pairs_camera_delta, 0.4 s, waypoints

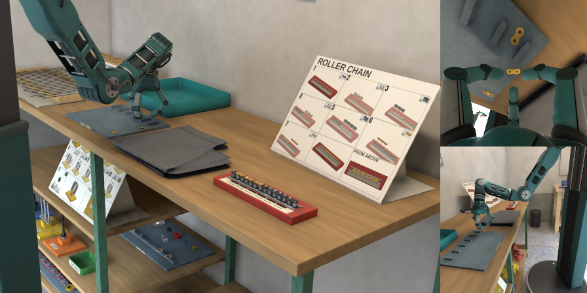R -234 -89 1777, -3 94 33, 72 25 -65, 35, tips 0 -27 136, 21 12 136, -22 13 136. Base. Camera 551, 3 -94 -33

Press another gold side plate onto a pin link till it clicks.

position x=-1 y=+3 z=-1 rotation rx=-0.2 ry=+0.0 rz=-0.2 grip=-9 thumb thumb_x=+0 thumb_y=+6 thumb_z=-2 index index_x=-6 index_y=-4 index_z=-3 middle middle_x=+7 middle_y=-4 middle_z=-3 | base forward=+0 left=+0 turn_left=+0.0
